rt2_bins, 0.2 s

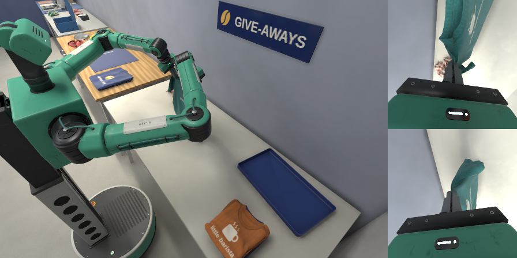R 689 -140 380, 43 -1 -90, -90 1 -43, 2. L 684 85 375, 43 1 -90, -90 1 -43, 2. Base. Camera 112 -840 950, 44 58 -69, 79 -61 0

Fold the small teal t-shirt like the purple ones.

0 156 127 143 128 128 129 244 155 127 144 128 128 129 255 128 128 128
